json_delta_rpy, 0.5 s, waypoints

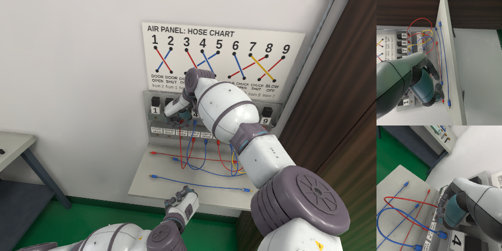R 800 199 214, 25 -12 -96, -27 94 -19, 0, tips 25 48 134, 28 66 136, 8 54 93. L 576 86 69, 40 71 -57, -89 46 -6, 3, tips 24 -42 133, 26 -75 136, 9 -54 93. Base. Camera 276 -102 708, 70 35 -63, 48 -88 4

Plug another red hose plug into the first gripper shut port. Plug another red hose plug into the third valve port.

{"right": {"position": {"x": 17.4, "y": 5.3, "z": 0.6}, "rotation": {"roll": 0.5, "pitch": 0.1, "yaw": 0.0}, "thumb": {"thumb_x": 0.8, "thumb_y": 8.8, "thumb_z": -4.6}, "index": {"index_x": 2.0, "index_y": -8.8, "index_z": -4.9}, "middle": {"middle_x": 0.0, "middle_y": -1.0, "middle_z": -4.0}}, "left": {"position": {"x": 0.4, "y": 0.6, "z": -0.5}, "rotation": {"roll": -0.1, "pitch": 0.2, "yaw": -0.1}, "thumb": {"thumb_x": -0.3, "thumb_y": 0.9, "thumb_z": 0.3}, "index": {"index_x": 0.1, "index_y": -0.7, "index_z": -0.4}, "middle": {"middle_x": 0.0, "middle_y": -0.1, "middle_z": 0.0}}, "base": {"forward": -0.1, "left": -0.1, "turn_left": 0.0}}
